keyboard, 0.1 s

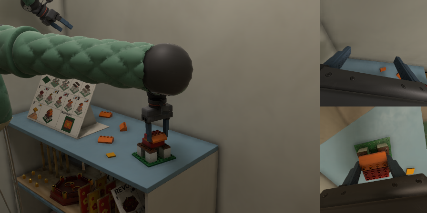R -16 542 1241, 0 100 0, -83 0 -55, 63. L -499 203 1882, 65 64 42, 65 -18 -74, 110. Base. Camera 643, 0 32 95, 100 1 0

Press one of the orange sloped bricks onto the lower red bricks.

R> w1 x10
